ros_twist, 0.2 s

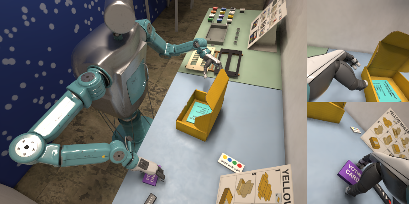R 383 -388 796, 2 0 -100, 100 7 2, 76, tips 16 2 124, 21 92 126, 4 93 126. L 517 180 915, 5 -85 -52, -100 -6 0, 50, tips 15 -14 124, 21 -79 126, 4 -79 125. Base. Camera 577 -598 1590, -33 57 -75, 91 39 -11

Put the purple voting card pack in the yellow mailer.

right_twist: {linear: {x: -0.001, y: 0.000, z: -0.002}, angular: {x: 0.00, y: 0.00, z: 0.00}}
right_gripper: {position: 0.072}
right_thumb: {thumb_x: -0.004, thumb_y: 0.016, thumb_z: -0.003}
right_index: {index_x: -0.001, index_y: -0.011, index_z: 0.000}
right_middle: {middle_x: 0.000, middle_y: -0.014, middle_z: 0.000}
left_twist: {linear: {x: 0.000, y: 0.000, z: 0.000}, angular: {x: 0.00, y: 0.00, z: 0.00}}
left_gripper: {position: 0.049}
left_thumb: {thumb_x: 0.000, thumb_y: 0.000, thumb_z: 0.000}
left_index: {index_x: 0.000, index_y: 0.000, index_z: 0.000}
left_middle: {middle_x: 0.000, middle_y: 0.000, middle_z: 0.000}
cmd_vel: {linear: {x: 0.000, y: 0.000}, angular: {z: 0.00}}
